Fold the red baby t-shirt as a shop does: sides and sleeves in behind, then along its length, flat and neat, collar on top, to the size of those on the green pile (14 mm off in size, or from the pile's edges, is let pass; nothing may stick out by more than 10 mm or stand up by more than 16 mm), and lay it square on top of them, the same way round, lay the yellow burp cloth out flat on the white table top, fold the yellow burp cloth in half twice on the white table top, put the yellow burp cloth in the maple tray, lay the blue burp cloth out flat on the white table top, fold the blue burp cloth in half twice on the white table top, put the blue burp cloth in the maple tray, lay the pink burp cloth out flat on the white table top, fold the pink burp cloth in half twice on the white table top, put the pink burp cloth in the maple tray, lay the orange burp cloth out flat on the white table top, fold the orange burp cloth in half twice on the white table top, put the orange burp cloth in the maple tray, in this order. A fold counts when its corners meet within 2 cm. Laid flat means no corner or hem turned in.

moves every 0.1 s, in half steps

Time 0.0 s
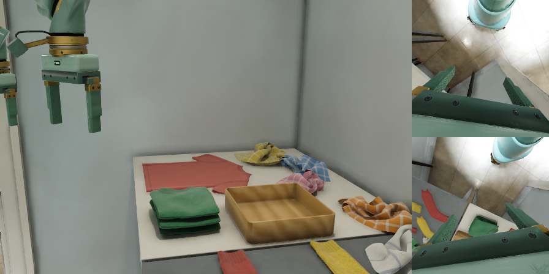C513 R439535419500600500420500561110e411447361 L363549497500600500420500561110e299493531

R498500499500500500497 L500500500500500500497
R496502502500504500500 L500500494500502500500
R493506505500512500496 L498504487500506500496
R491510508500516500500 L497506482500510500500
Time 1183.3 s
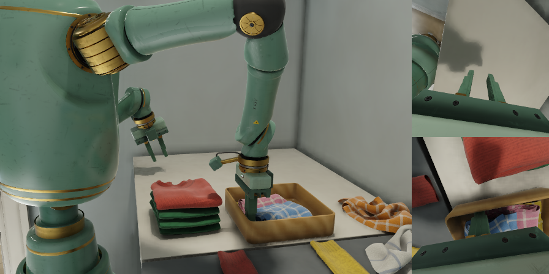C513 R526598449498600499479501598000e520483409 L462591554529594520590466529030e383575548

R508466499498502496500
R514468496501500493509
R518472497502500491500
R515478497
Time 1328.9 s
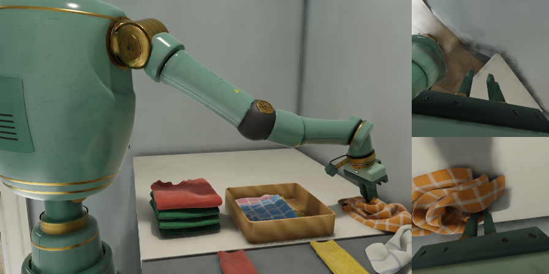C513 R613602485533594511468500595014e528538455 L425591578518594531568466565030e356574539

hold
R497504500500500500497
hold
R498506499499500502497
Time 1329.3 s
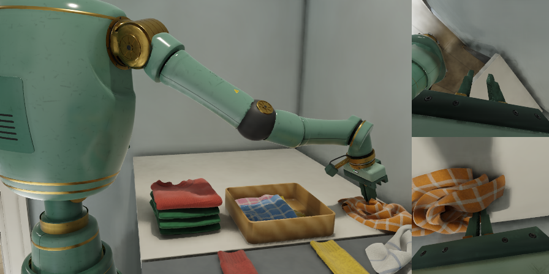C513 R613602485533594511468500595005e528538455 L425591578518594530568466565030e356574539

hold
hold
hold
hold
R497504500500500500507
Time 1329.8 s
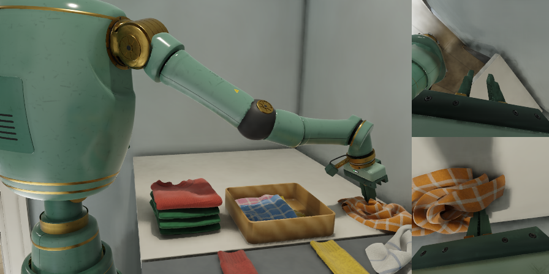C513 R613602485533594510468501595002e528538455 L425591578518594530568466565030e356574539

hold
hold
hold
hold
R497494503
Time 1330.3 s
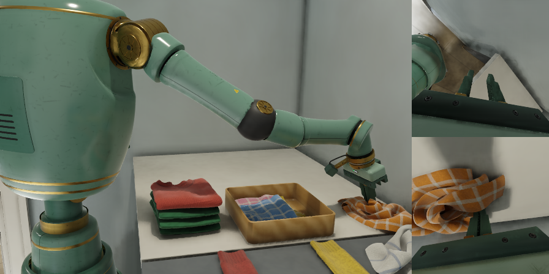C513 R613602486533594510468501595003e528538455 L425591578518594530568466565030e356574539

R496482507
R495472512502500501500
R494472516
R493476523502498501500
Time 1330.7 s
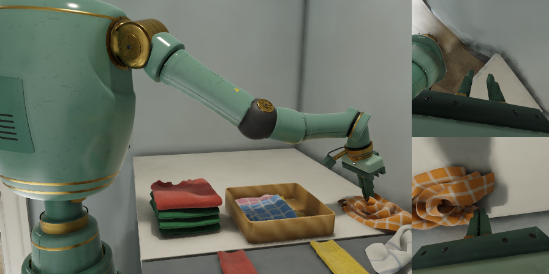C513 R612597488533594511469500595003e528537453 L425591578518594531568466565030e356574539

R492482528
R489484532500498503500
R485486537
R484486544500498503500
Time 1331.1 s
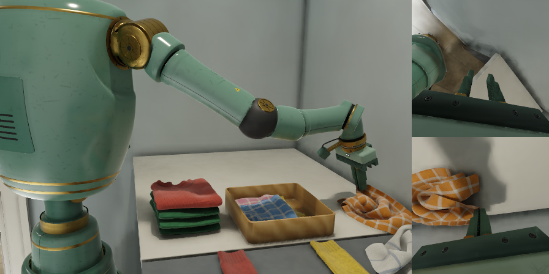C513 R609594496531594511467499594003e529537455 L425591578518594531568466565030e356574539

R484490547500496503500
R481494547502496501500
R478498544502496501500
R477500543500494503500
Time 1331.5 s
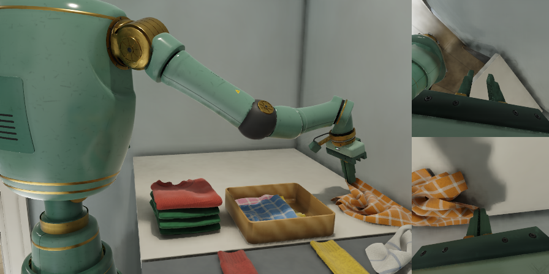C513 R605593507529595513464498593003e529538459 L425591578518594531568466565030e356574539

R475502542499492502500
R475500539499490502500
R473496535499490502500
R473498532499492502500
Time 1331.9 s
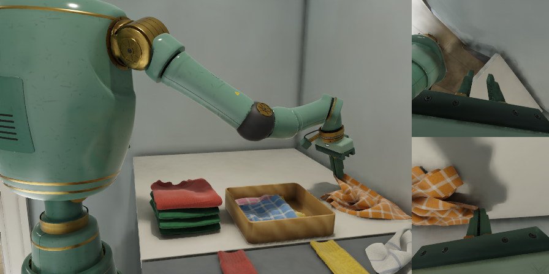C513 R600592514527595514458499591003e528540462 L425591578518594531568466565030e356574539

R474500531499492502500
R477500530499492502500
R478500526499494502500
R479500522500494500500
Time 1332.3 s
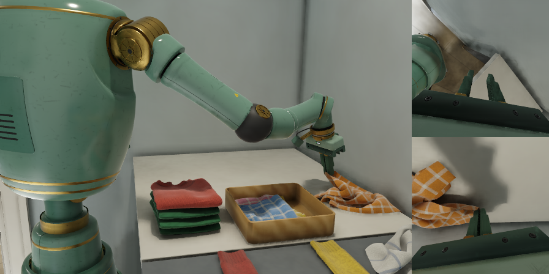C513 R594593521526596514453500588003e527541464 L425591578518594530568466565030e356574539

R483500517
R489498509500498500500
hold
hold
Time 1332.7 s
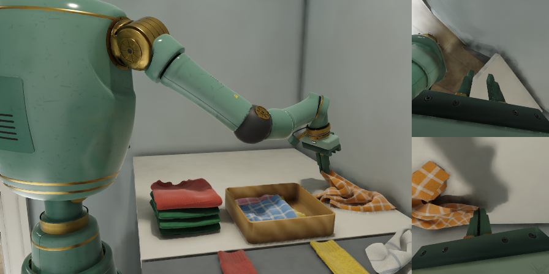C513 R593593523526596514452500588003e527542465 L425591578518594530568466565030e356574539

hold
hold
hold
R491496514499496502500
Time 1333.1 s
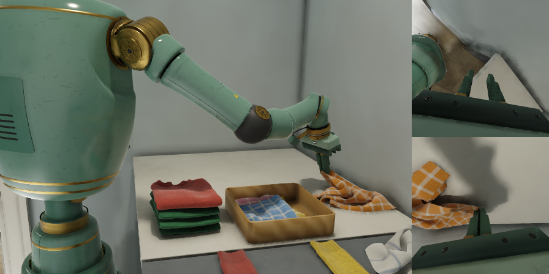C513 R592593523526596514451500587003e527542465 L425591578518594531568466565030e356574539

R482494527499492502500
R477492533499492502500
R473490538497492503500
R472490539497490503500
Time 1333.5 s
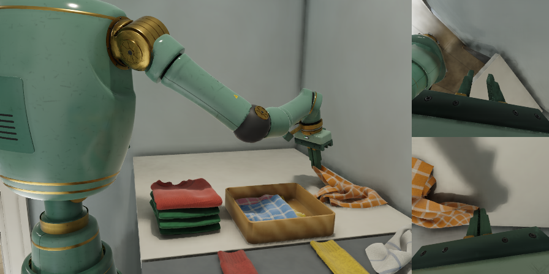C513 R587591531523596514446500584003e527543469 L425591578518594531568466565030e356574539

R472490539496488502500
R468490541496488502500
R465490541497488503500
R461492540497488503500
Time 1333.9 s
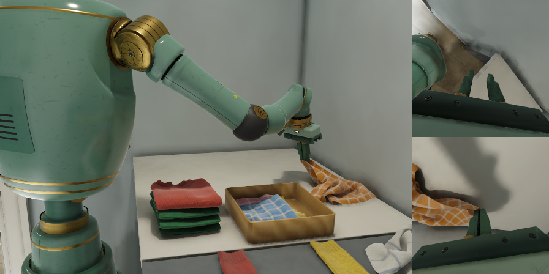C513 R580589540520597514438502579003e527543474 L425591578518594531568466565030e356574539

R458494538497486503500
R458494535497486503500
R453494531496486505500
R448498527495486503500
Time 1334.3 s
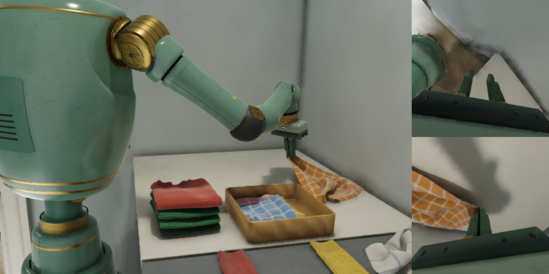C513 R570588548516598513430502571003e525545479 L425591578518594530568466565030e356574539

R444500523495484503500
R438498521496484505500
R434498520496484505500
R431498520495484503500
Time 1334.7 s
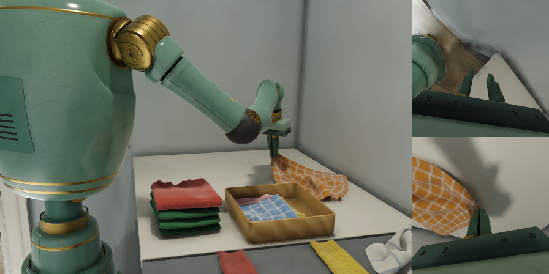C513 R556588553513599511422503562003e523547480 L425591578518594530568466565030e356574539

R428498517495484503500e484516513
R426498513495484503500
R426498510495484503500
R424498509496484505500
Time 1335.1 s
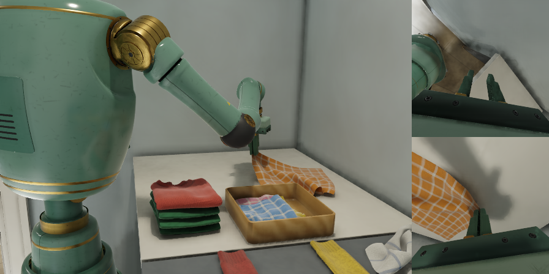C513 R540587556510599509415504552003e520550482 L425591578518594530568466565030e356574539

R425500508495484506500
R425500505495486503500
R428500502495490503500
R429504500496492505500e485512508
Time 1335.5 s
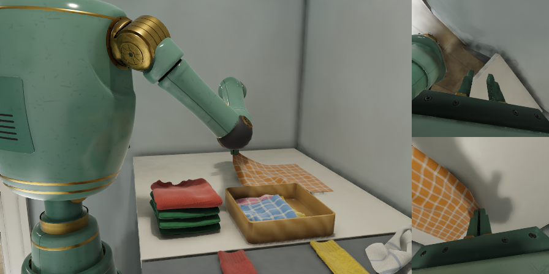C513 R523588557507600506410503544003e519551483 L425591578518594530568466565030e356574539

R431506502497494503500
R432506500497494503500
R433508499497494503500
R433510499497496503500
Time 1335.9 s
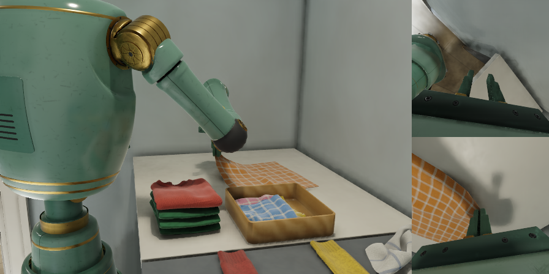C513 R510589557505600505408502540003e515554485 L425591578518594530568466565030e356574539

R436510498497496503500e481514510
R438510500499494502500e478516513
R438510500499494502500e481514513
R443510499497496503500e483510514
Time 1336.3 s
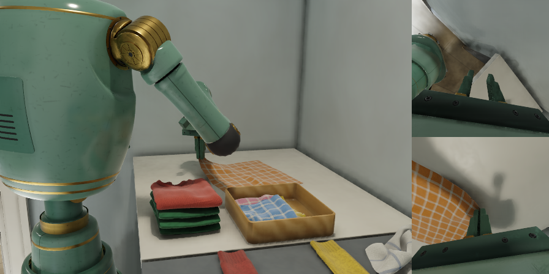C513 R495592557503600503407502536003e511557488 L425591578518594530568466565030e356574539

R446510499e481510513
R449514499499498502500e478512510
R453518497499498502500e478514508
R459518496499500502500e478514505
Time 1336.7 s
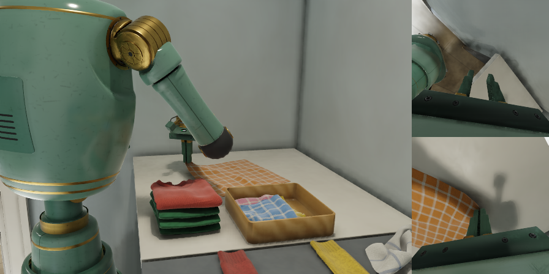C513 R484595557502600502406501535003e507559490 L425591578518594530568466565030e356574539

R463516497499500502500e478512505
R467514498
R473514498
R484508500
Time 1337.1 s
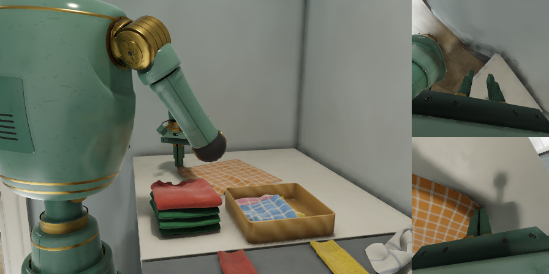C513 R478598557502600501406501535003e502562491 L425591578518594530568466565030e356574539

R494502500
hold
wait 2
R500500500 L500496500
R498502499e491494495 L500488500e508492481
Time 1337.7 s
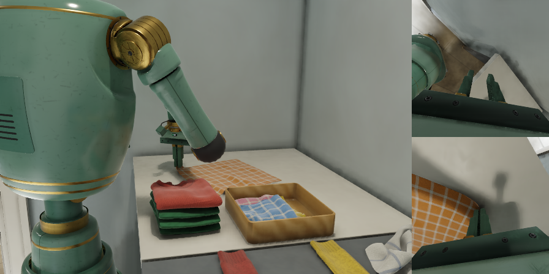C513 R477599557501600501406501535003e502562491 L425590578518594531568466565030e356574539

Re486486491 L500478500e513482469
Re485480490 L500472497e512474471
Re485478490 L498472499e510472472
R500498500e488478492 L500476500e513474472
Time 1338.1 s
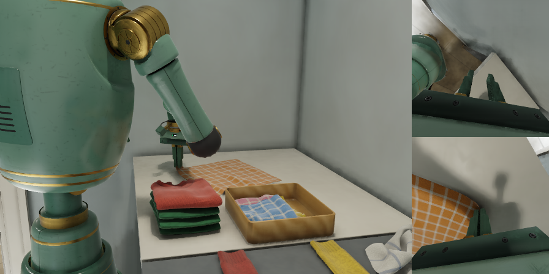C513 R477599557501600501406501535003e499558489 L425584578518594530568466565030e360569532

R500498500500500500500e492484494 L500482500e513482472
Le513490475
L498498499
hold
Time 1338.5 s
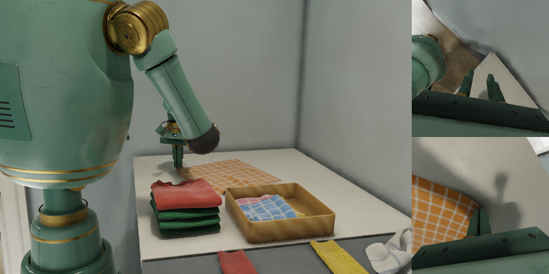C513 R477599557501600501407501535003e498556488 L425583578518594530568466565030e362566527

hold
R500500500
R500502500
R498504499
R498504499500500500515
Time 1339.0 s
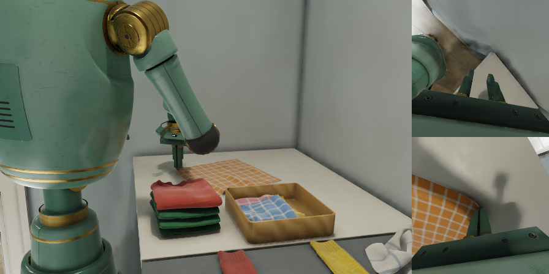C513 R477600557501600501407501535003e498556488 L425583578518594530568466565030e362566527

R497502500500500500507
R496502502500500500515
R492500504
R488500505500500500510
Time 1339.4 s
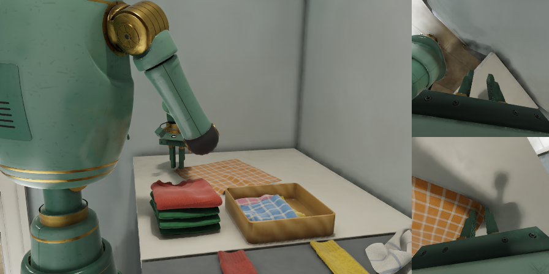C513 R476600557501600501407501536020e497556488 L425583578518594530568466565030e362566527

R485500506
R485498506
R485498506
R483500504
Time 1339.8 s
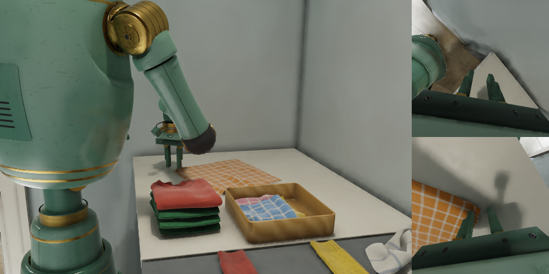C513 R472600558501600501407501536030e495557490 L425583578518594531568466565030e362566527

R483500504
R483498504
R483494504
R485488506
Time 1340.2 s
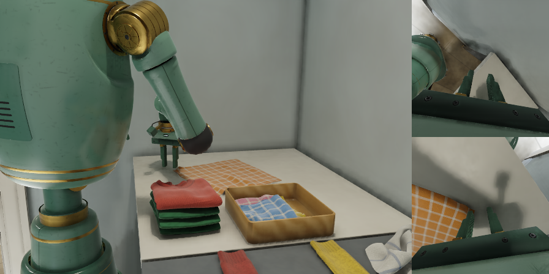C513 R469600559501600501407501535030e493557492 L425583578518594530568466565030e362566527

R486480504
R489474504
R496472502
R500472500
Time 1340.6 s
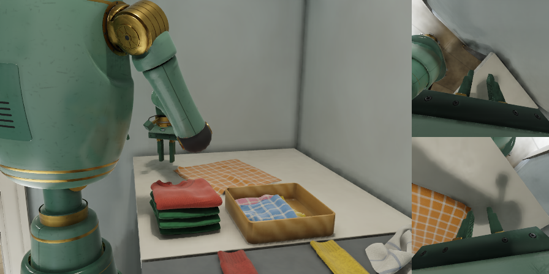C513 R467595560501600501407501535030e493556495 L425583578518594530568466565030e362566527

R501472498
R501472498
R501472498e528482513
R501472498500500500506e535476517
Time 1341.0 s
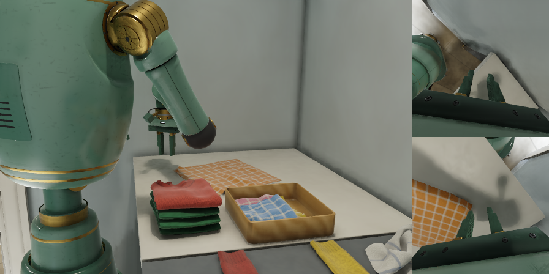C513 R467588560501600501407501535030e497554497 L425583578518594531568466565030e362566527

R503474500e531476516
R503478500e524480512
R503488500e515488507
hold
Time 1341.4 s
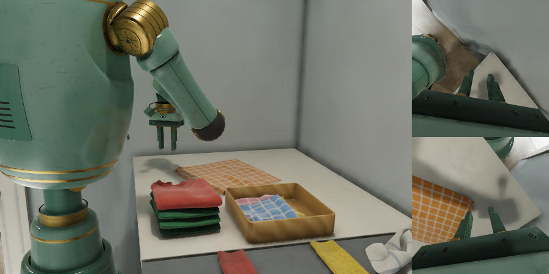C513 R468584560502600501407501535036e502550499 L425583578518594530568466565030e362566527

R500498500
hold
hold
hold
B500500497
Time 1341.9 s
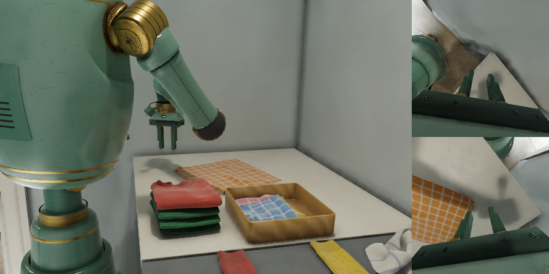C513 R468584560501600501407501536036e502549500 L425583578518594530568466565030e362566527

B499500486
B498499471
B498499457
B497499446
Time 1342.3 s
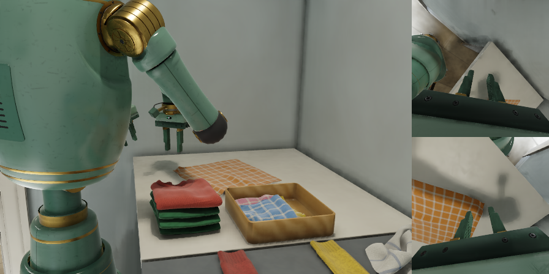C513 R473584554502600501410501543036e503549491 L432583575520594529573466559030e366566530

B496499437
B496499431
B496499430
B496499434
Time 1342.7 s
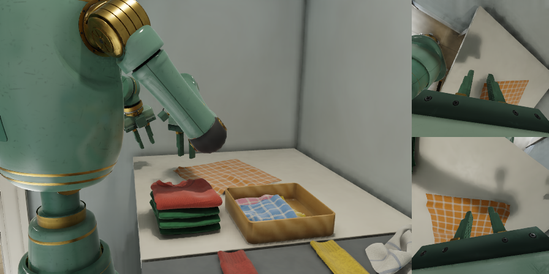C513 R485584537502600501420501560036e501549469 L449583566526594524584466543030e375566535

B497499440
B498499450
B498499463
B498499477
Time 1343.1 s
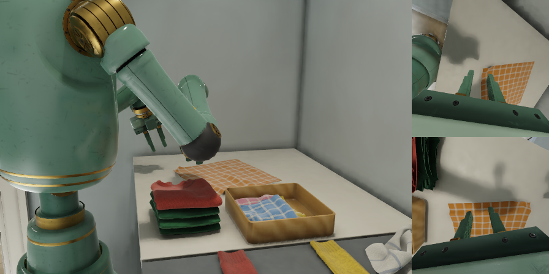C513 R492584521502600501431501573036e497549453 L461583556529594520589466529030e382566538

hold
hold
hold
L500500500
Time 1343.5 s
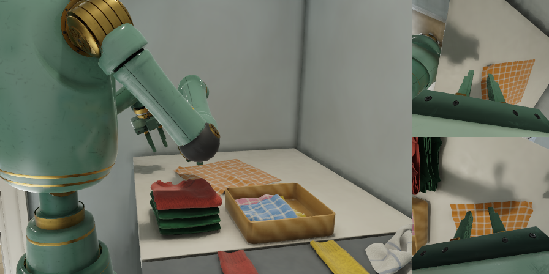C513 R492584521502600500432501573036e496549451 L462583556529594519590466528030e383566538

hold
hold
hold
R505500497500494500500 L506502500499498502500
R509500492500486500500e512492489 L510502501
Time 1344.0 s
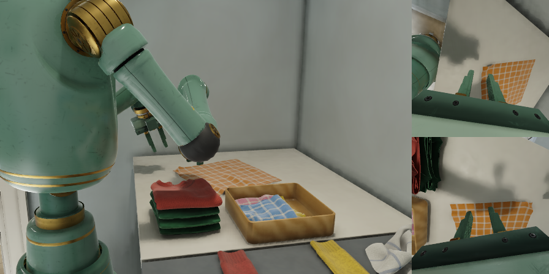C513 R492584520502600501430501572036e496549451 L462583556529594519590466529030e384566537

R513500490500482500500e520486488 L514504502497498503500
R513500490500482500500e515490489 L516504500496496505500
R513500490500480500500 L517504501496496505500
R516500490500476500500 L519504503497496503500e522496511
